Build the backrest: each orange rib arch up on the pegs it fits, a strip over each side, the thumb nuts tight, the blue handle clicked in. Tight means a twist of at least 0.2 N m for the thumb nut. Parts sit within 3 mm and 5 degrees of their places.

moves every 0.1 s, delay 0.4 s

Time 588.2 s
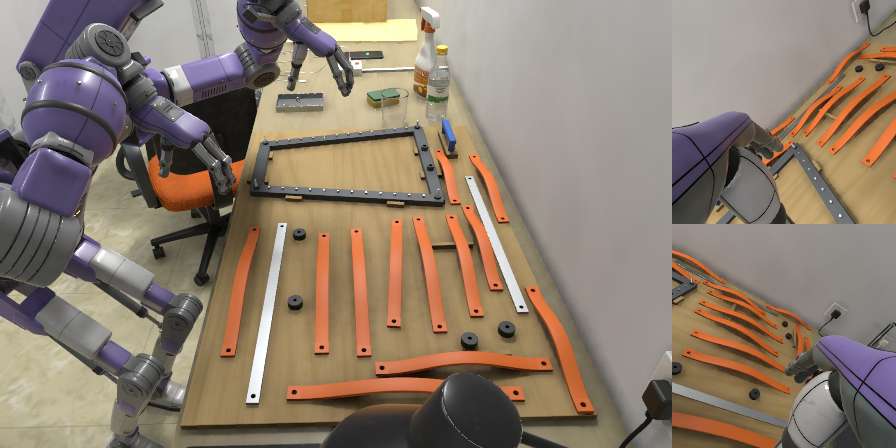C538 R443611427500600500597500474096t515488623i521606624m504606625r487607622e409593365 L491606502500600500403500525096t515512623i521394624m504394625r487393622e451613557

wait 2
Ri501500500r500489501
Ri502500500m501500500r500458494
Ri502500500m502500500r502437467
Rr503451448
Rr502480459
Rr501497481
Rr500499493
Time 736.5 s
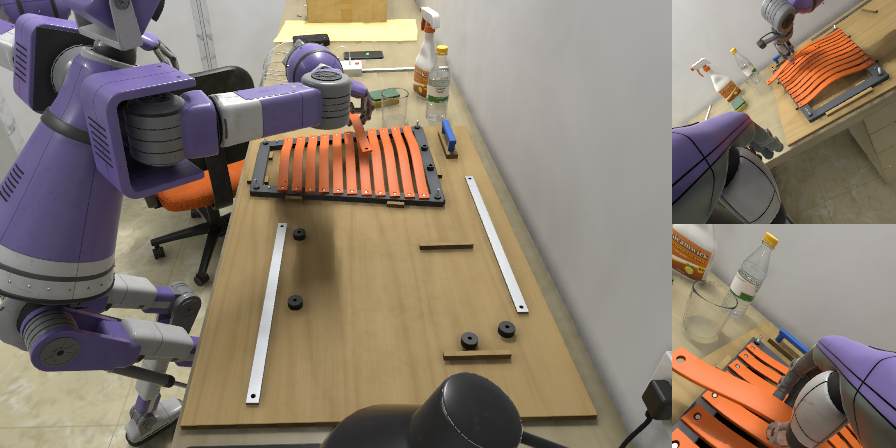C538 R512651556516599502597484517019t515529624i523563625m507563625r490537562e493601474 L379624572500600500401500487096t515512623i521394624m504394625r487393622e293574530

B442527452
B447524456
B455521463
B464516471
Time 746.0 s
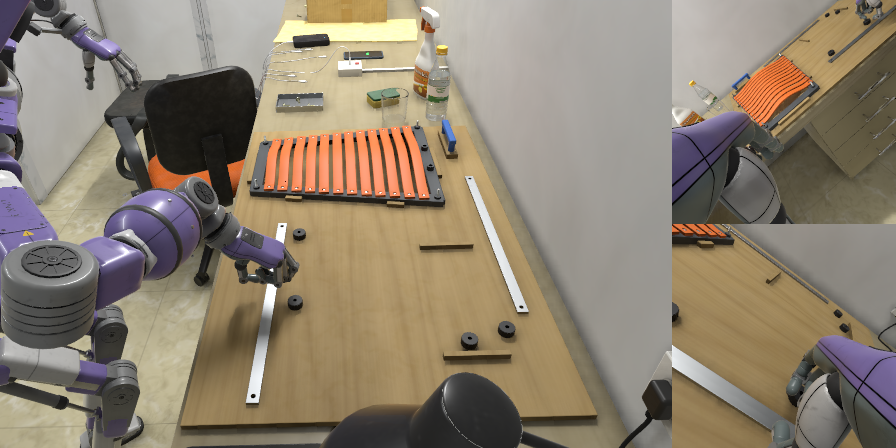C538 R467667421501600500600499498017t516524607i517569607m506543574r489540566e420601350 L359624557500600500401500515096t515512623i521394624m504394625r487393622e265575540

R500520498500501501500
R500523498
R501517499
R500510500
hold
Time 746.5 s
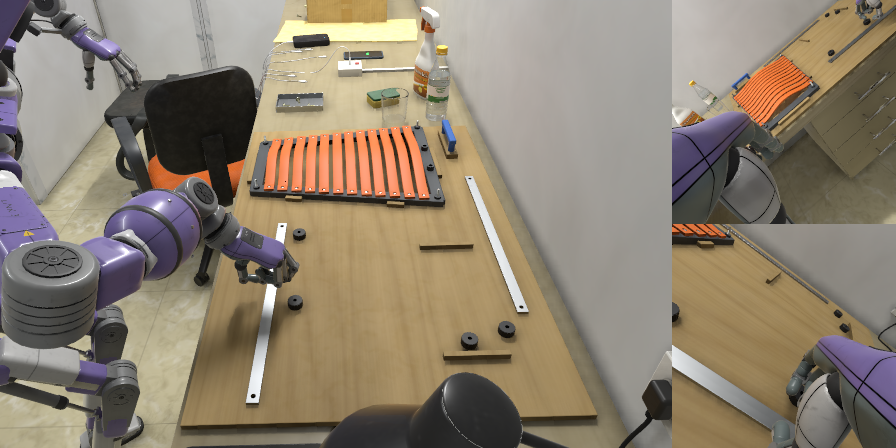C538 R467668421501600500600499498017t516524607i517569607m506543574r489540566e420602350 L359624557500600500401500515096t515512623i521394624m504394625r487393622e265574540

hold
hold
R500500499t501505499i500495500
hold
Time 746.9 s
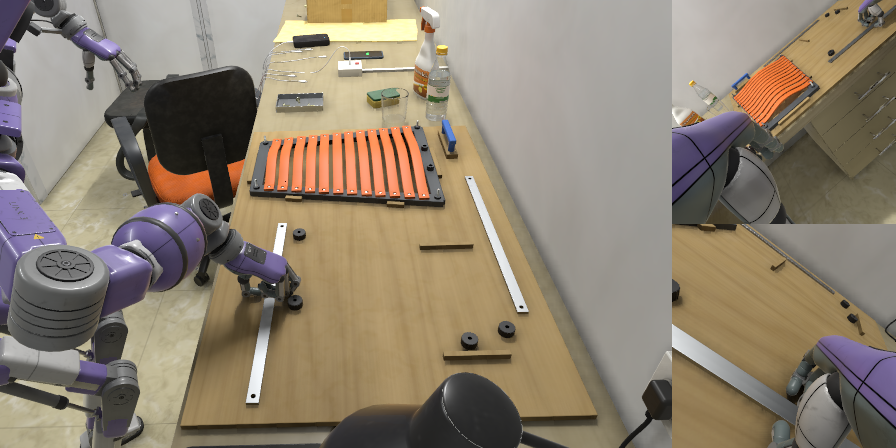C538 R467676420500600500600500497017t516524607i517569607m506543574r489540566e421604351 L359624557500600500401500515096t515512623i521394624m504394625r487393622e265575540

Rt501504500i501495500
Rt500502500i500495500
Ri500495500
Rt500502500i500501500
Rt500503500i500501500
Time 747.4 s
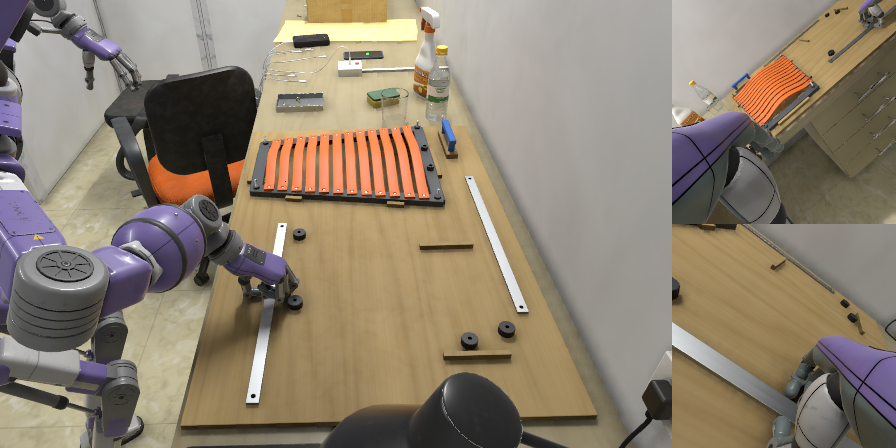C538 R467676420500600500600500497011t517528606i517565608m506543574r489540566e421604351 L359624557500600500401500515096t515512623i521394624m504394625r487393622e265575540

Rt500502500i500499500
Rt501502499i501495499
Ri501495498m500500498r501500498
Rt501503499i501495498m500500497r501500497
Rt500504498i500495498m500500497
Rt500505498i501494498m500500497r500500497
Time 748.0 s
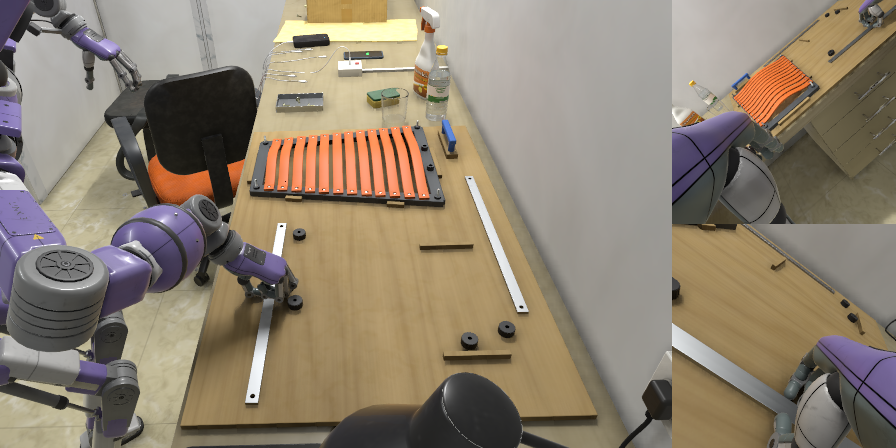C538 R467676420500600500600500497007t517531606i518563608m506543574r489540566e421604351 L359624557500600500401500515096t515512623i521394624m504394625r487393622e265575540

Rt500506497i501493497m500500497r500500497
R500499500m500500497
R500497500t500507497i501492496m500500497r500501498
R500494500
R500491500t501509496i502490495m500501497r500501498
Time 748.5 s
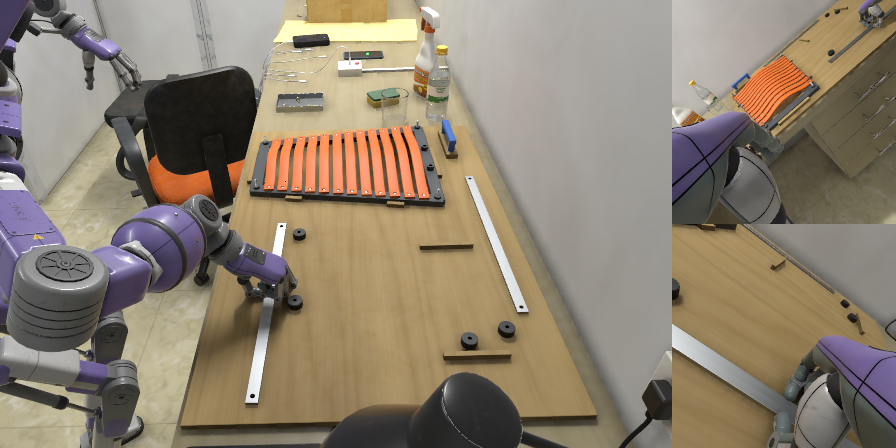C538 R467676420500600500600500497007t518531606i518562608m506543571r490540563e421604351 L359624557500600500401500515096t515512623i521394624m504394625r487393622e265575540

R500486500
R500472500m500501498r500501498
R500460501
R499460503499498500500
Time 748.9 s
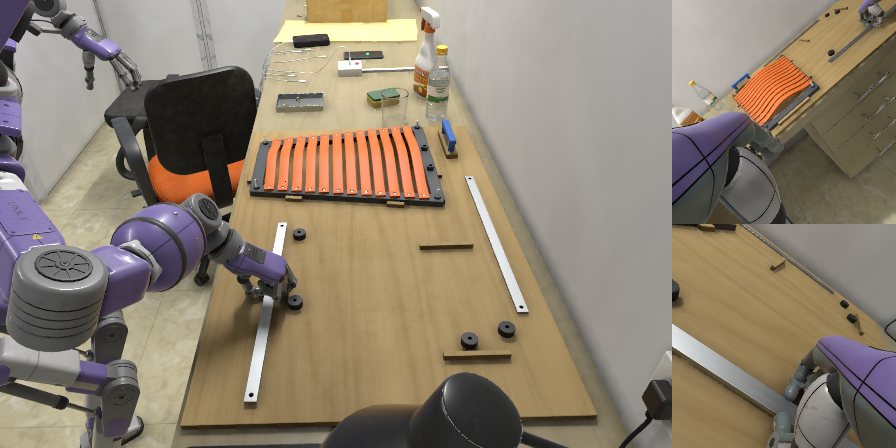C538 R467675420500600500600500497006t517531607i518562608m506543567r490541559e421604351 L359624557500600500401500515096t515512623i521394624m504394625r487393622e265575540

R499467505499496500500m500500499r499501499
R498478507500494500500
R496486510500492500500
R495492513500489500500
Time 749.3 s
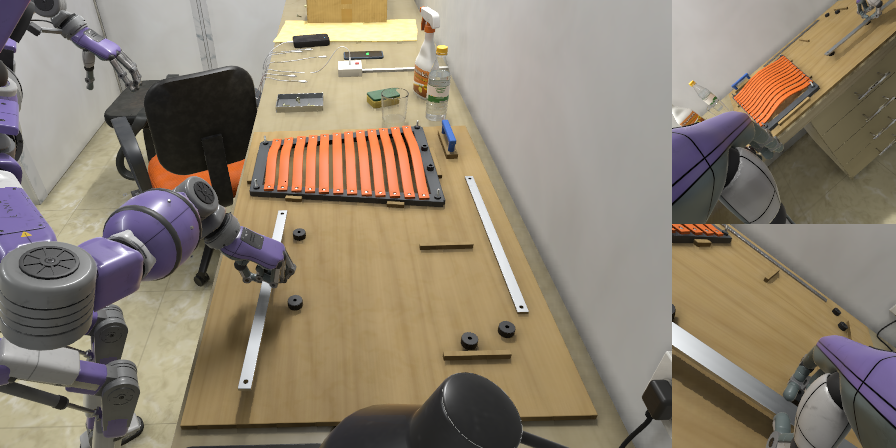C538 R467665420500600500600500497007t518531607i518561608m506545564r490542557e420601350 L359624557500600500401500515096t515512623i521394624m504394625r487393622e265575540

R494496516500488500500e504495502
R494498517500486500500e504498504
R493498519501484500500e503499503
R491500520501483501500
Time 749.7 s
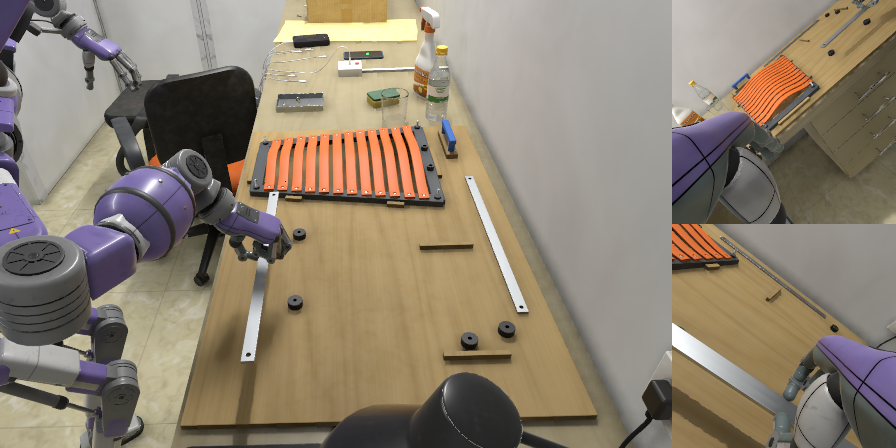C538 R466654423500600500600500505007t518531607i518561608m506545563r489543556e419598349 L359624557500600500401500515096t515512623i521394624m504394625r487393622e265574540

R491499523500482500500
R491500524500481500500
R491500524500480500500
R491499522501481500500
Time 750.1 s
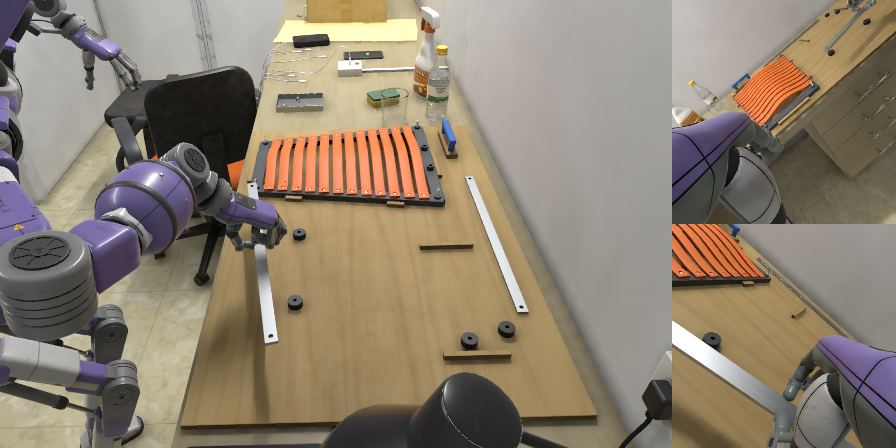C538 R463653430500600500597500525007t518531607i518561608m506545563r489543556e421598350 L359624557500600500401500515096t515512623i521394624m504394625r487393622e265574540

R491499522501481500500
R491500523500481500500
R491500524500481500500
R491499524501481500500
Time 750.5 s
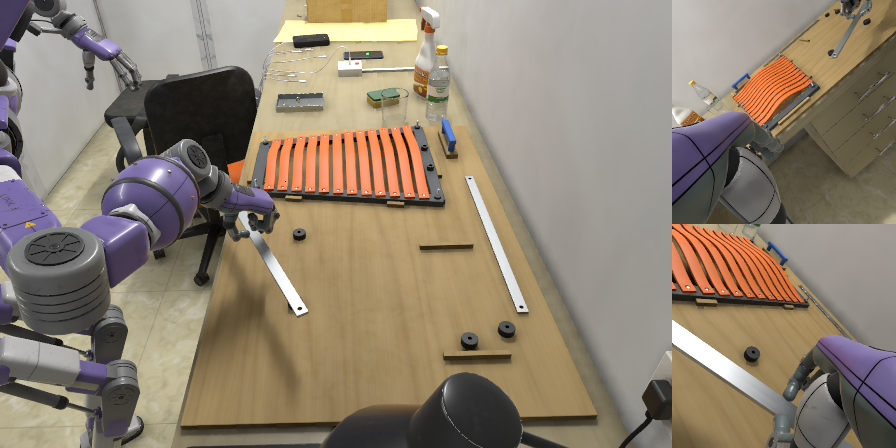C538 R460653440500600500587500550007t518531607i518561608m506545563r489543556e424599353 L359624557500600500401500515096t515512623i521394624m504394625r487393622e265574540

R491499523501480500500
R491499523500481500500
R491500523500481500500e512499516
R491500524501481500500
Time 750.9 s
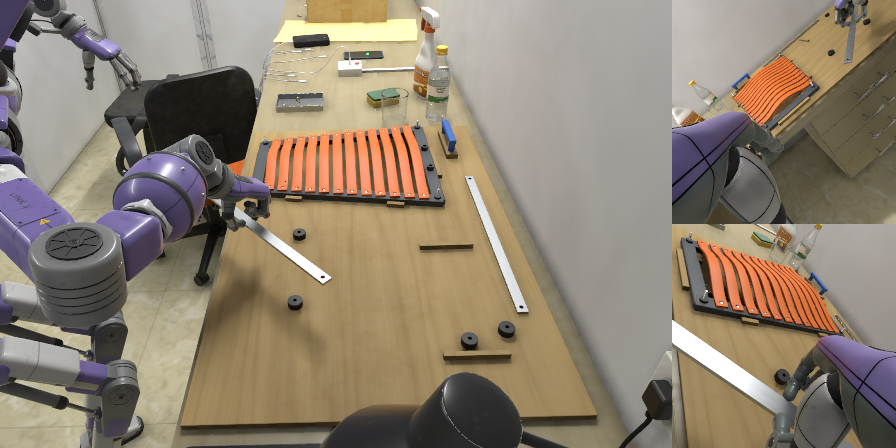C538 R456653449500600500570500571007t518531607i518561608m506545563r489543556e427600357 L359624557500600500401500515096t515512623i521394624m504394625r487393622e265574540

R492499523501481500500
R492499522500482500500
R492499521500483500500
R492500519500485500500
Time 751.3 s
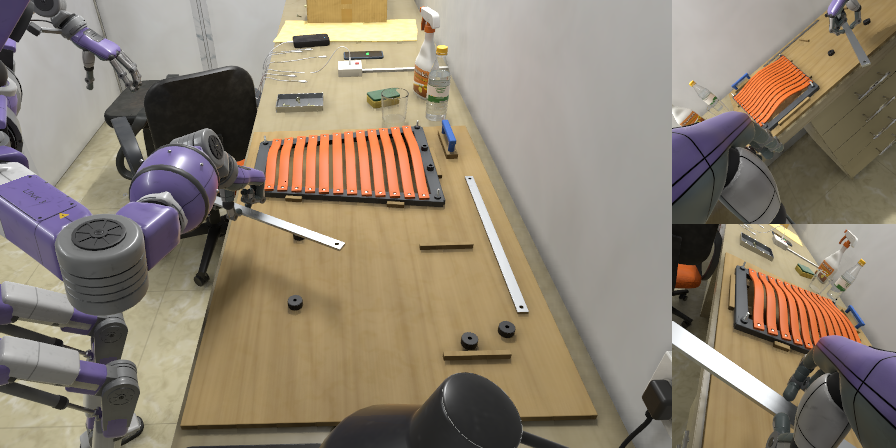C538 R453653458500600500551500586007t518531607i518561608m506545563r489543556e432601363 L359624557500600500401500515096t515512623i521394624m504394625r487393622e265574540

R493500517500486500500t499509495
R494500514500488500500
R496499512500490500500
R496499510501492500500
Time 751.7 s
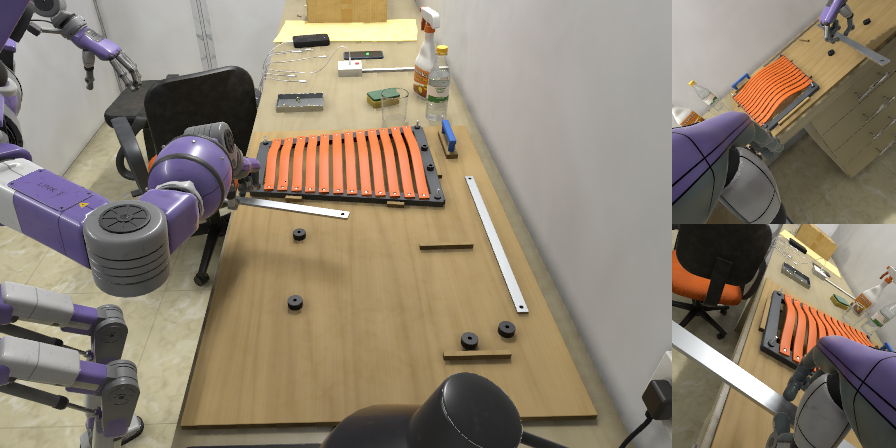C538 R449653468500600500523500597007t518531607i518561608m506545563r489543556e437601370 L359624557500600500401500515096t515512623i521394624m504394625r487393622e265574540

R497500508500494500500
R498500504500497500500
hold
hold
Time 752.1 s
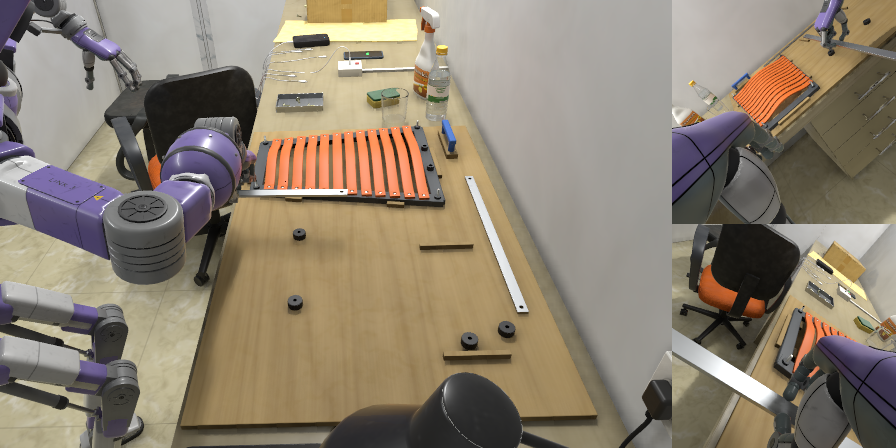C538 R447653474500600500507500600007t517531607i518562608m506545563r489543556e440602376 L359624557500600500401500515096t515512623i521394624m504394625r487393622e265574540

hold
B503501499
B512503497
B524507493
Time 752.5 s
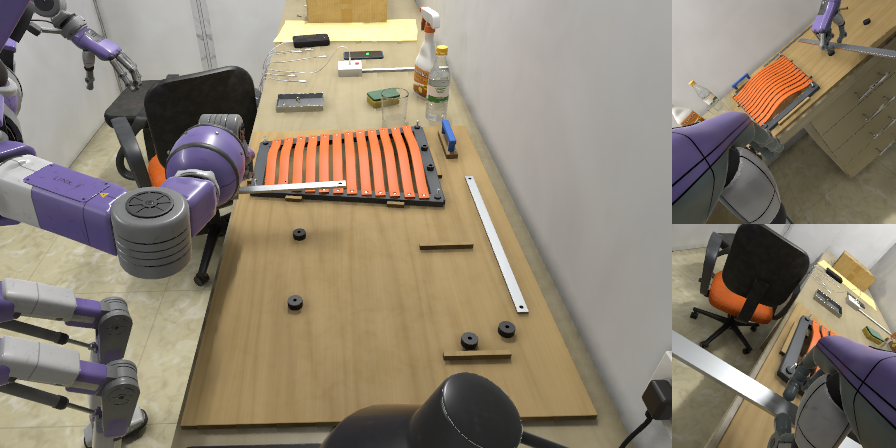C538 R446653477500600500500500600007t517531607i518562608m506545563r489543556e441603379 L359624557500600500401500515096t515512623i521394624m504394625r487393622e265574540

B536510488
B547514485
B556516482
B561517480
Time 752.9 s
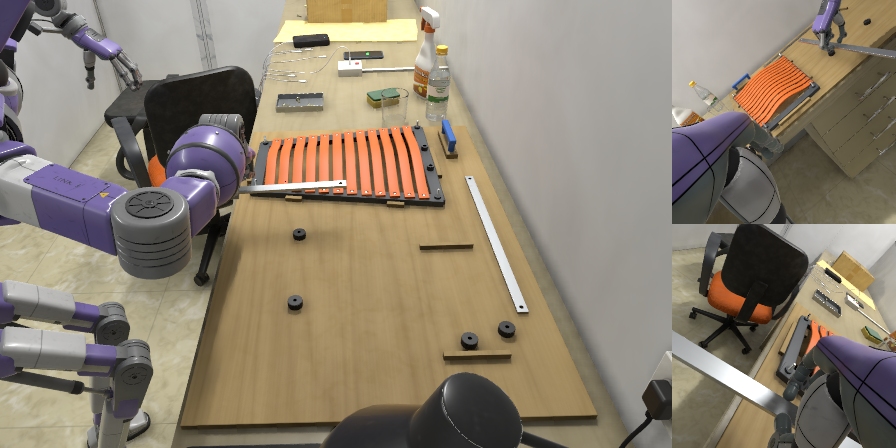C538 R447653477500600501500499600007t517531607i518562608m506545563r489543556e442603379 L360624557501600500401501515096t515512623i521394624m504394625r487393622e267574541

B565518479
R501501500500499501500 B565518479
R500500500 B562518480
R499499499500500500500 B557516481
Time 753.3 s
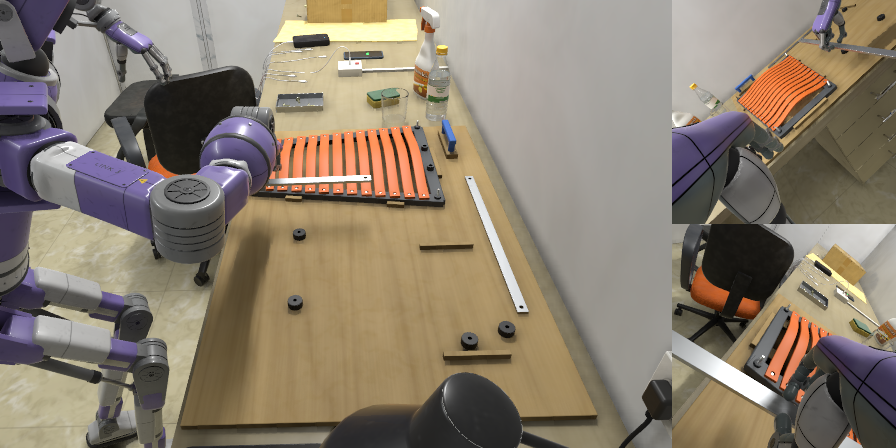C538 R460653484500600501504499600007t517531607i518562608m506545563r489543556e453603387 L375624567501600500402501518096t515512623i521394624m504394625r487393622e284574556

B550514484
B539511488
B528508491
B515505495
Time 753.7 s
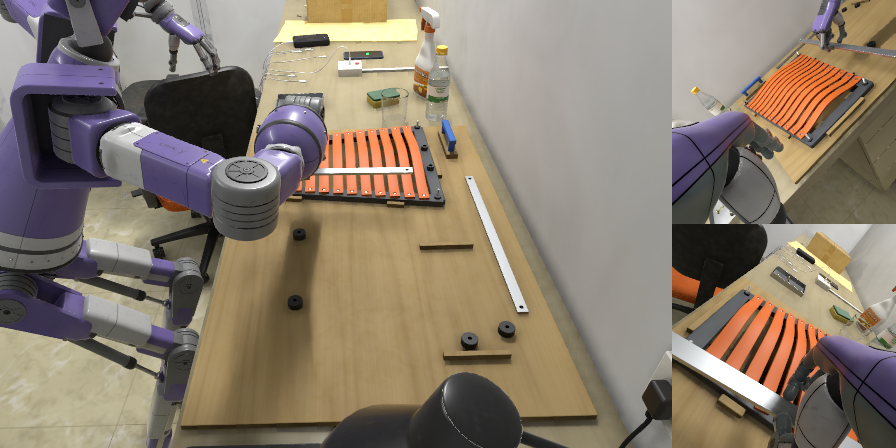C538 R486653495499600501509499600007t517531607i518562608m506545563r489543556e470603398 L407624584500600500403500525096t515512623i521394624m504394625r487393622e312574577

hold
hold
hold
hold
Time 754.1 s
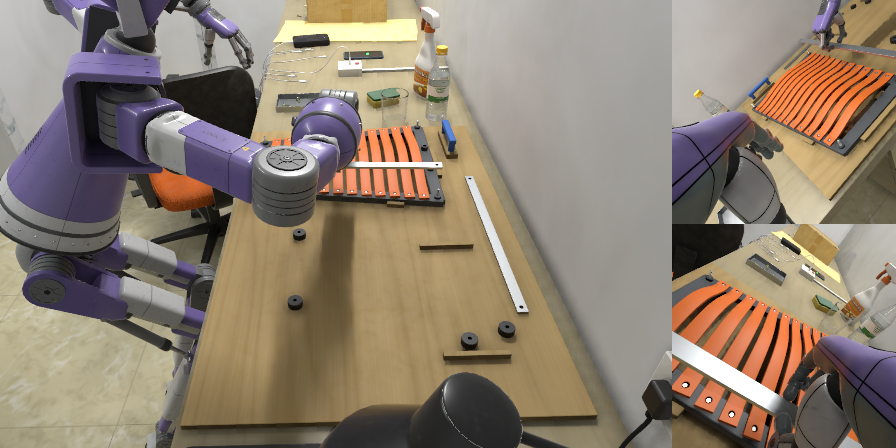C538 R501654501499600500514500599007t517531607i518562608m506545563r489543556e482603405 L426624593500600500404500528096t515512623i521394624m504394625r487393622e331574590

hold
hold
hold
R500510499 L515500487500506500500
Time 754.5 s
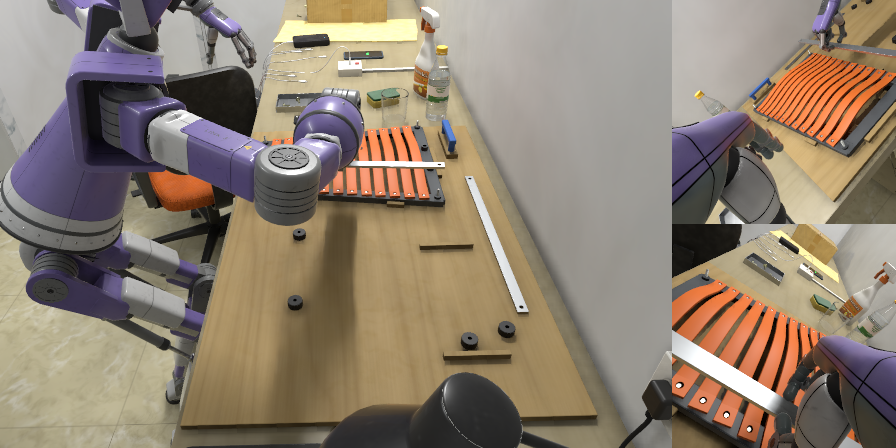C538 R502653501500600501514499599007t517531607i518562608m506545563r489543556e482603405 L427624593501600500404500529096t515512623i521394624m504394625r487393622e332574590

R501519498 L531500473500513500500
R501517498 L541501464500517500500
L543501463500518500500
R500500500 L543500463500518500500
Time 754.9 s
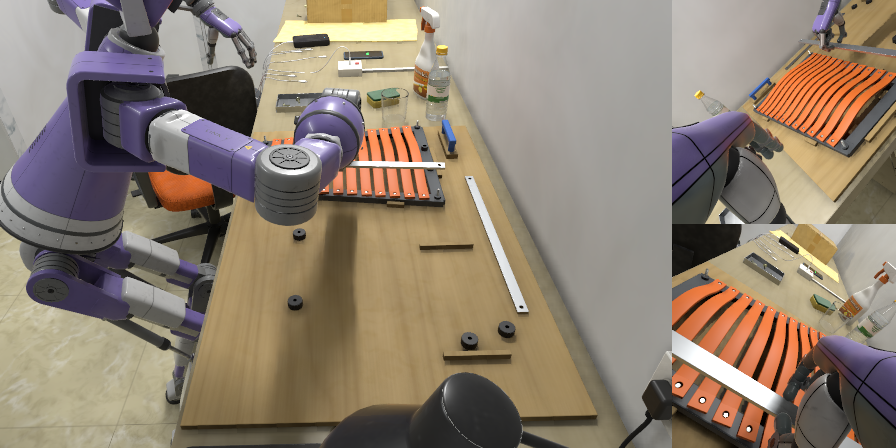C538 R502653501500600501514499599007t517531607i518562608m506545563r489543556e482603405 L427624593500600500404500529096t515512623i521394624m504394625r487393622e332574590

R500499500 L542500463499517500500
L537500468499514500500
L529500474500512499500
L517500485500507499500
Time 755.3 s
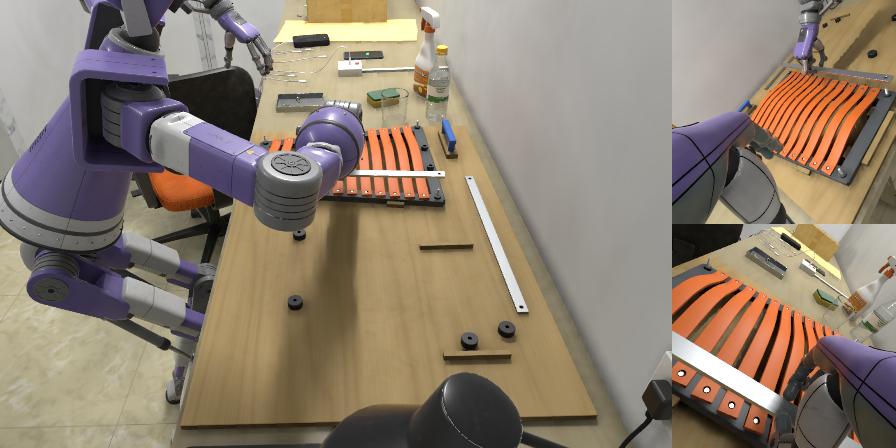C538 R502659501499600501514500599007t517531607i518562608m506545563r489543556e482605405 L439624583500600500411500545096t515512623i521394624m504394625r487393622e348579604

hold
hold
hold
hold
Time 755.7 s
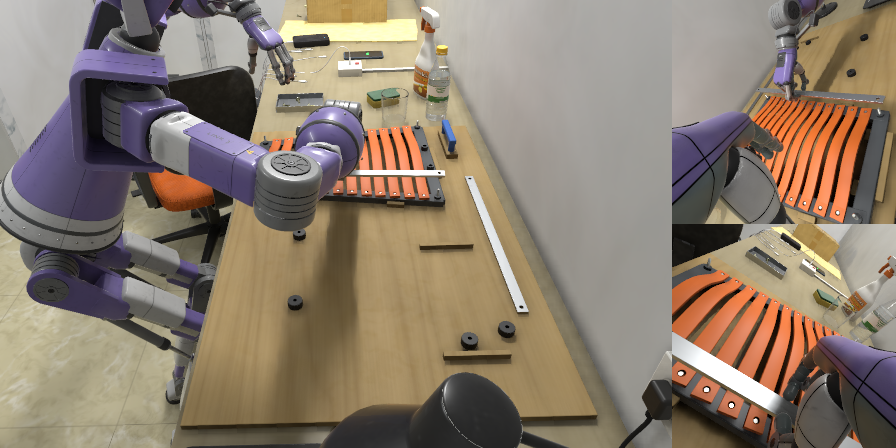C538 R502659501500600500514500599007t517531607i518562608m506545563r489543556e482605405 L456624567500600500425500566096t515512623i521394624m504394625r487393622e375594615

hold
Rt501509495r500499502
hold
hold
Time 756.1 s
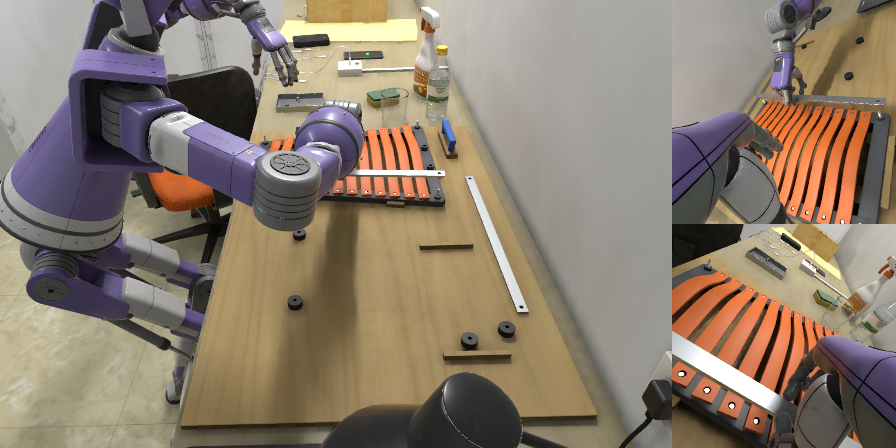C538 R502659501500600501514499599007t517531607i518562608m506545563r489543556e482605405 L458624566500600500426500567096t515512623i521394624m504394625r487393622e378596615

Rr500498501
hold
hold
hold
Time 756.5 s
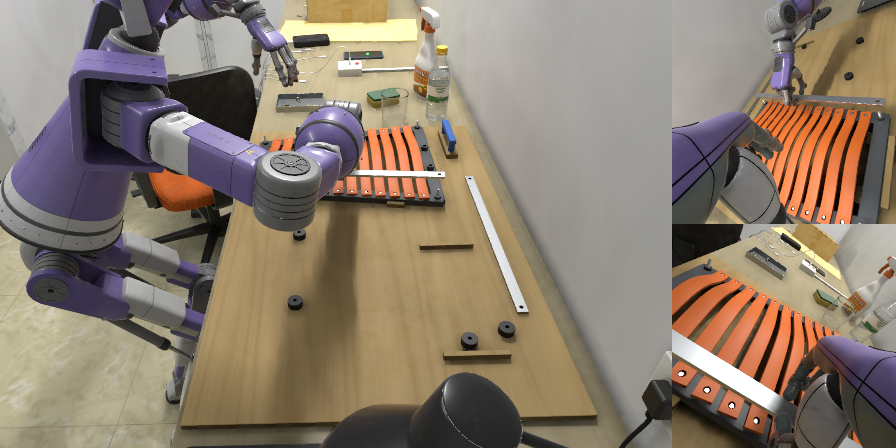C538 R502659501500600501514499599007t517531607i518562608m506545563r489542558e482605405 L458624566500600500426500567096t515512623i521394624m504394625r487393622e378596615

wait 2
R500505500498500500500
R501511500497501501500
R501513499496501502500
R501512499
R500507499498500501500
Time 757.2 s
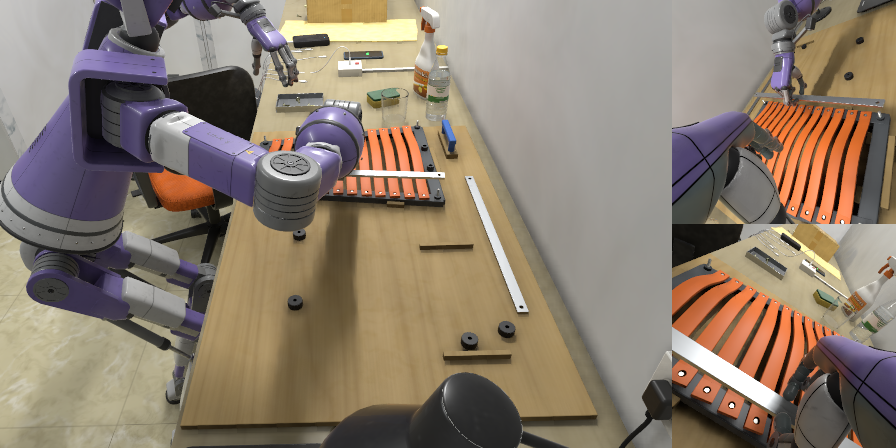C538 R502659501500600501514499599007t517531607i518562608m506545563r489541559e482605405 L458624566500600500426500567096t515512623i521394624m504394625r487393622e378596615

R500503500499500500500
hold
hold
hold
